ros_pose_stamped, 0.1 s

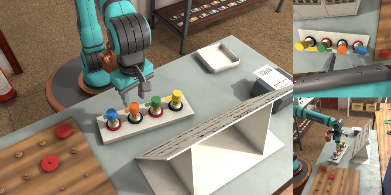R 578 -335 118, 0 0 -100, -31 -95 0, 44. Camera 866 -693 664, -36 54 -76, 83 55 -1
pose: {position: {x: 0.5776, y: -0.3352, z: 0.1185}, orientation: {x: 0.988, y: -0.156, z: 0.000, w: 0.001}}
gripper: {position: 0.0444}

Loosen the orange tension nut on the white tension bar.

pose: {position: {x: 0.5780, y: -0.3353, z: 0.1051}, orientation: {x: 0.988, y: -0.156, z: 0.000, w: 0.001}}
